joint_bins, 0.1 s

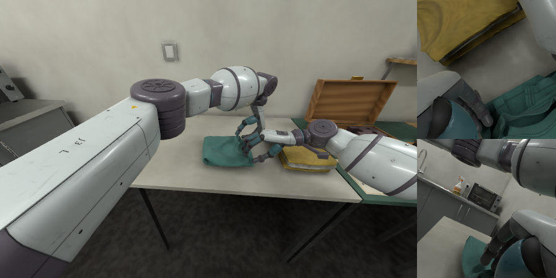R joints 93 60 -60 102 136 -51 -61, 706 -151 55, -1 57 -82, 20 81 56, 30, tips 22 33 153, 30 83 155, 6 84 155. L joints 130 -5 -97 46 93 -89 -34, 864 -135 54, -1 65 -76, -9 76 65, 31, tips 21 -33 153, 30 -83 154, 6 -84 154. Torso joints 277. Base. Head 3 35. Camera 267 4 443, 82 4 -58, 5 -100 0

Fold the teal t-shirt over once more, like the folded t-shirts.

130 129 127 128 126 127 131 64 128 128 128 128 128 128 128 128 128 128 127 129 127 128 128 128 65 128 128 128 128 128 128 128 128 128 128 128 128 128 128 128
